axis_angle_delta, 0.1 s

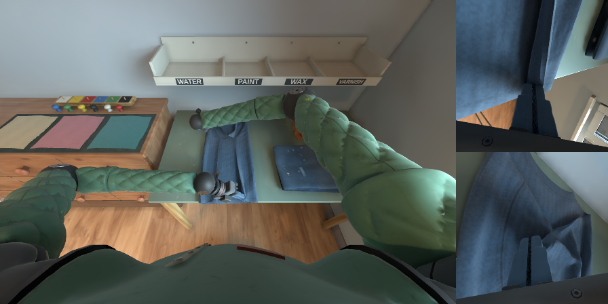R 903 77 801, 65 -43 -62, 32 -59 75, 2. L 408 -59 792, 0 -74 -67, 0 -67 74, 3. Base. Head 0 52. Camera 139 4 1481, 61 0 -79, 0 -100 0

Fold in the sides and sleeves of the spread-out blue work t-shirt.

right position: 0.1 0.6 0.0; rotation: 0.09 -0.47 0.88 0.1; gripper: 0.4
left position: 0.0 0.3 0.0; gripper: 0.0
base: 0.0 0.0 0.0
